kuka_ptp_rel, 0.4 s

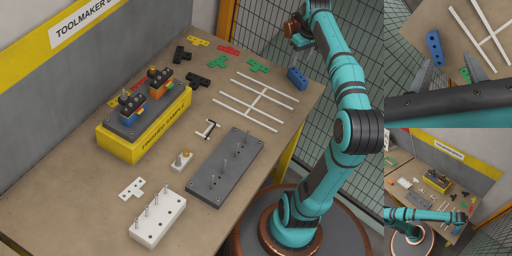R joints 64 -15 110 1 85 -27, 258 -392 149, 1 1 -100, 59 80 2, 56. Camera 147 1043 1292, 22 -62 -76, -91 -41 7

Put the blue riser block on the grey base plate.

PTP_REL {A1 0.78, A2 1.21, A3 1.75, A4 -0.05, A5 -2.87, A6 0.33}
